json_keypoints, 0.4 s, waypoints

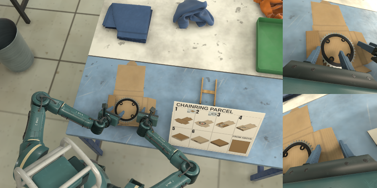R 556 -90 17, 72 14 -68, 15 -99 -5, 60. L 482 80 39, 74 -7 -67, -5 -100 5, 60. Base. Camera 87 -315 1455, 35 20 -92, 39 -92 -5
{"right": {"points": [469.5, -106.8, 98.7, 549.8, -50.2, 19.1, 561.8, -129.1, 15.2]}, "left": {"points": [393.1, 89.2, 119.1, 479.6, 40.5, 40.7, 483.6, 120.5, 36.3]}, "base": [0.0, 0.0, 0.000]}

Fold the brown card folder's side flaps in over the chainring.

{"right": {"points": [470.2, -109.0, 97.2, 549.9, -51.9, 17.5, 562.0, -130.5, 13.0]}, "left": {"points": [386.5, 95.7, 126.9, 481.4, 60.8, 50.9, 472.1, 140.2, 45.1]}, "base": [0.0, -0.2, -0.001]}
